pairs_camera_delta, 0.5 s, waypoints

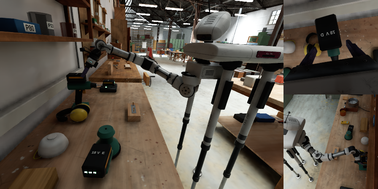R -395 -143 885, -56 80 19, -22 -37 90, 96. Camera 465, 5 -93 -37

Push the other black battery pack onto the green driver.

position x=+87 y=-50 z=+1 rotation rx=-0.1 ry=+0.0 rz=-0.4
